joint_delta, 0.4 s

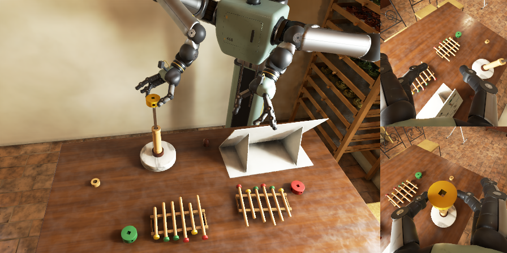R joints 121 14 -116 105 -74 -31 -84, 676 -82 360, 81 -14 -57, -13 -99 6, 51, tips 0 -37 144, 23 79 145, 0 31 146, -23 86 142. L joints 128 65 -109 127 -67 -17 -125, 592 280 403, 74 -7 -67, -9 -100 0, 66, tips 0 43 145, 23 -103 129, 0 -41 147, -23 -102 129. Torso joints 730. Base. Camera 1317 548 1036, -60 -42 -68, -59 81 2

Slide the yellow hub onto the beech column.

R501486462512530489520485t500531491i500500500m500459483r500500500 L499500499501501499500501t500501500i500500500m500500500r500500500 T501 B500500500
